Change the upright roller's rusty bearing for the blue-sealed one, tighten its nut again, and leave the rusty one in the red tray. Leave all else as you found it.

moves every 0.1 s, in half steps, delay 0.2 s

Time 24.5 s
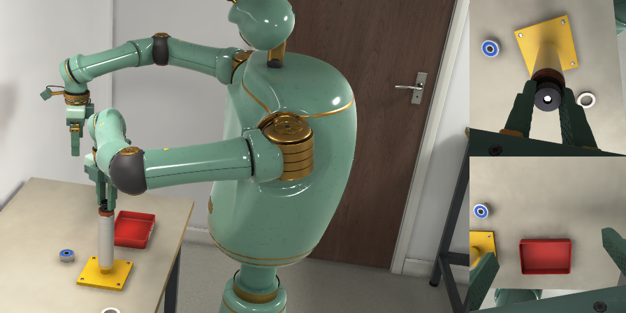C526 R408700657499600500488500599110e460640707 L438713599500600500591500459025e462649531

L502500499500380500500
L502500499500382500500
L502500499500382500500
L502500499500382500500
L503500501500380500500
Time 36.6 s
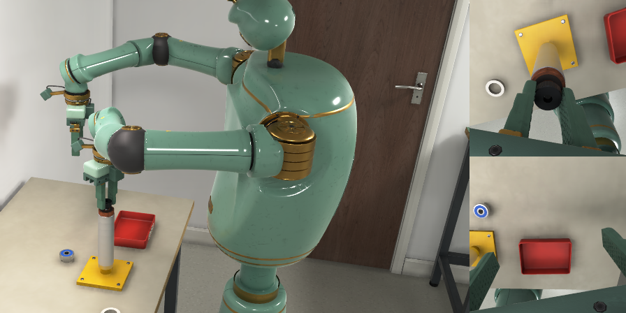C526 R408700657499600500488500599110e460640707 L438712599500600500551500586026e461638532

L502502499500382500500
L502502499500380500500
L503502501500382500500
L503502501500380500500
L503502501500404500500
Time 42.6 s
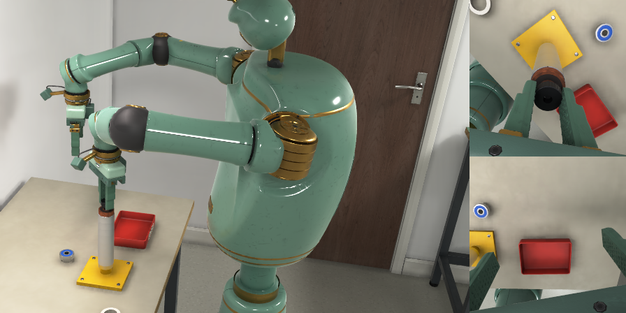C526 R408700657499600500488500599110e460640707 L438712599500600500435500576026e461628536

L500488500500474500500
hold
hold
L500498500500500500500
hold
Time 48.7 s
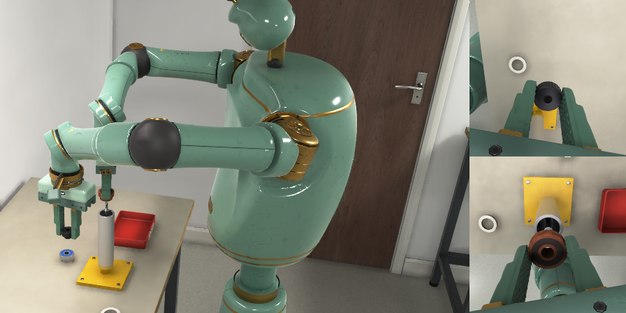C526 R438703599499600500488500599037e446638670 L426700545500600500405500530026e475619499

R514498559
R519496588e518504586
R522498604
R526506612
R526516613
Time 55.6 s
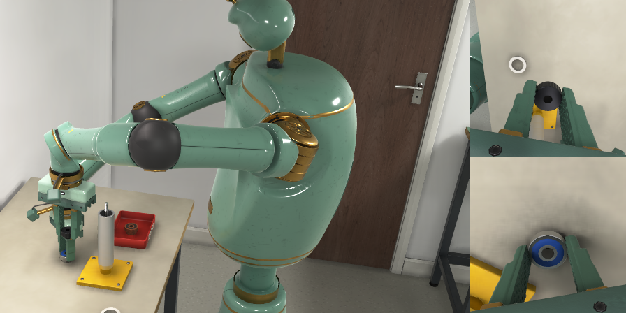C526 R409762613499600499440500580038e455675659 L426700545500600500405500530026e475619499

R501456502
R502448499
R502466499
R502488499
hold
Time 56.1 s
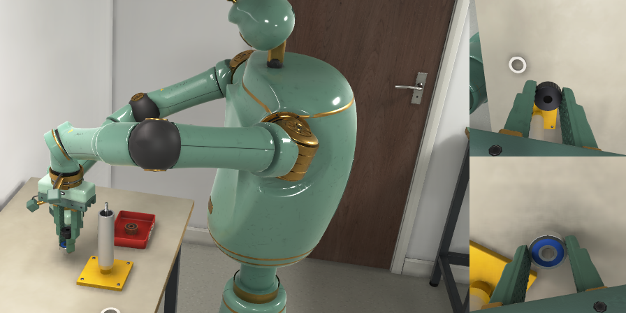C526 R409752613499600499440500580038e453669664 L426700545500600500405500530026e475619499

hold
R501466502
R503430501
R501398502
R500380504
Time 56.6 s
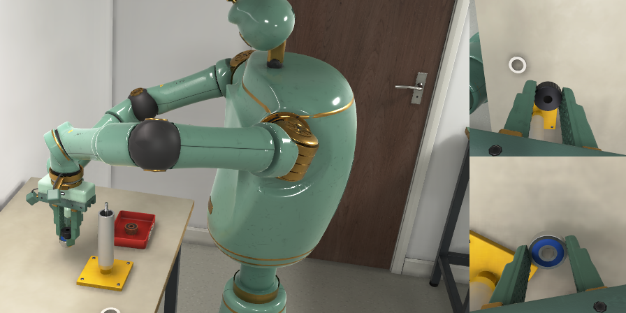C526 R409745613499600499440500580038e451666667 L426700545500600500405500530026e475619499

R502370504
R507370501
R520374491
R537386480e492426506
R568420466e495438503
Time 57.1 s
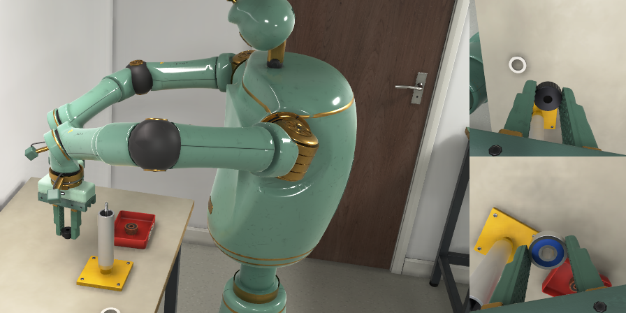C526 R410715613499600499440500580038e448652674 L426700545501600500405500530026e475619499

R596456455
R602492455
R592510457
R566518467
R539512480
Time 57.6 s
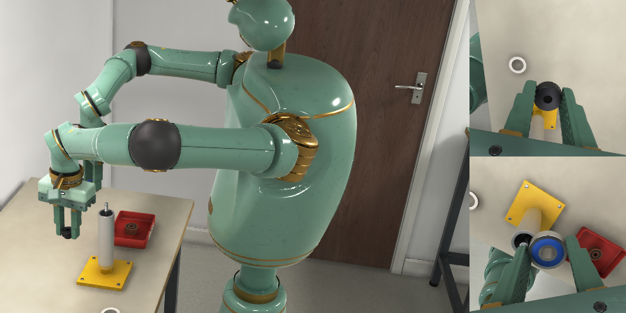C526 R431702603499600500440500580038e446638674 L426700545500600500405500530026e475620499

R519506489
hold
hold
hold
R502506499
R501514497
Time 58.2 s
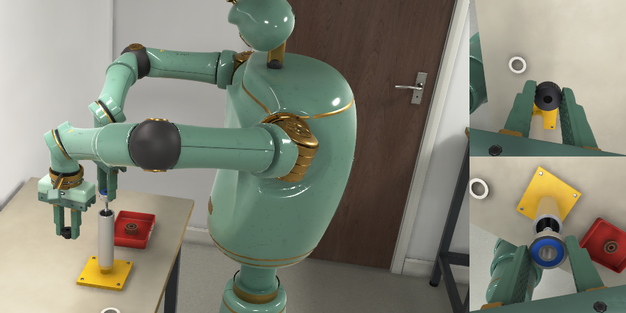C526 R438704599499600499440500580038e446639670 L426700545500600500405500530026e475620499

R499522498
R500528500
R501530502
R500528500
R502526499
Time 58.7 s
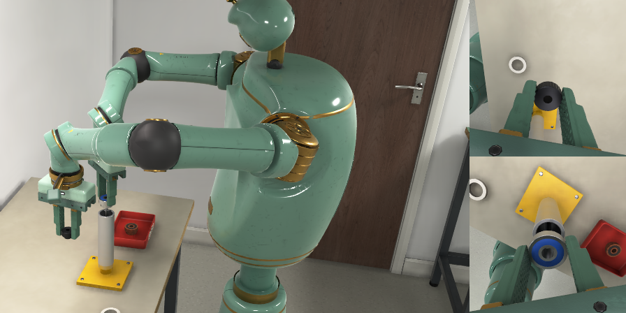C526 R438709599500600500440500580038e446642670 L426700545500600500405500530026e475620499

R502522499
R502518499
R502512499
hold
R502502499
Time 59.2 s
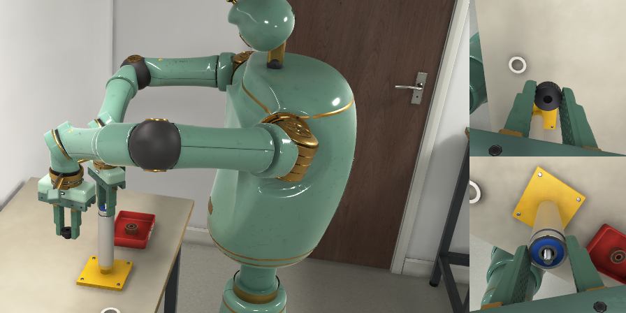C526 R438716599499600500440500580038e446647669 L426700545500600500405500530026e475620499

hold
hold
R502502499500500500516
hold
hold
hold
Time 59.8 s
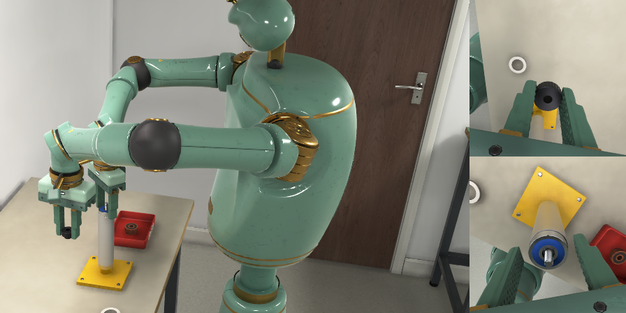C526 R438717599500600500440500580054e446647669 L426700545500600500405500530026e475620499

R501488502
R503470501
R502456499
R500450500
R500458515
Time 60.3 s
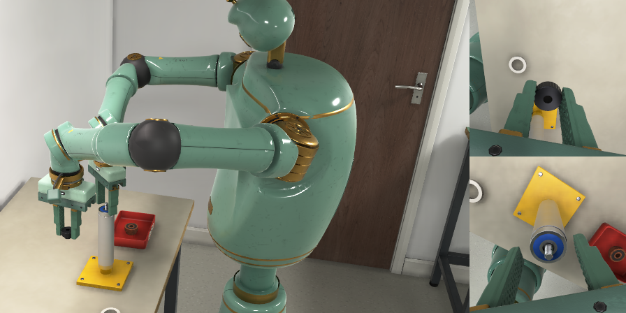C526 R438713599499600499440500580054e446645669 L426700545500600500405500530026e475620499

R505476540
R513488567500500500500 L503500516
R520490590e522498589 L509502542
R526490603 L516504572
R528492608 L523504597
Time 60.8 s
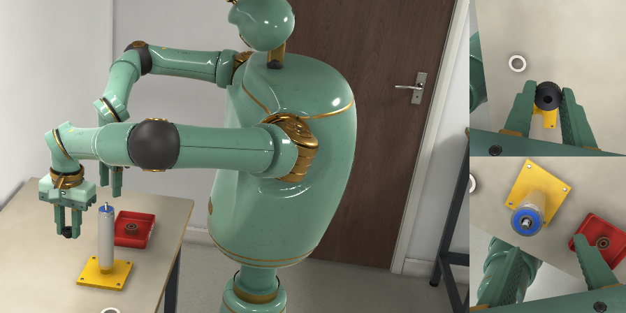C526 R440705609499600499440500580054e447639678 L426701547501600500405500530026e475620499

R528492608 L527506605
R529488605 L529506601
R529486601 L529506601
R525486592 L526508603
R518488576 L522510600
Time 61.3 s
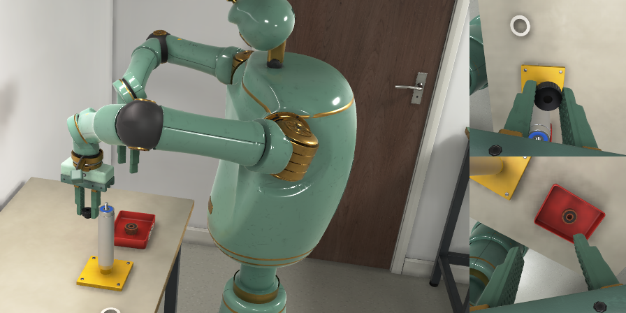C526 R447702640499600499440500580054e463637710 L433703576500600500405501530026e466618519

R509494553 L521512587
R505498529 L518512567
L511508543
L507504523
hold
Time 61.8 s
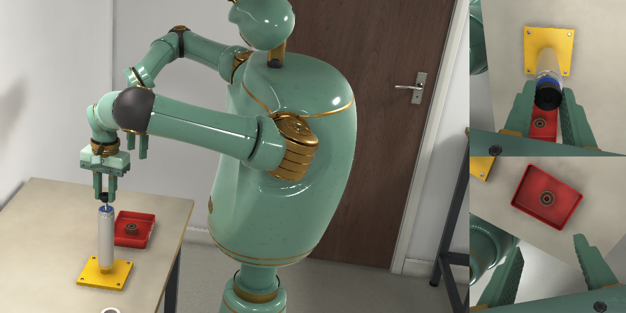C526 R450700653499600499440500580054e473637721 L438706597501600500405501530026e462619536

hold
R501500502
hold
L498502501
R502498499 L497506504
L497510504
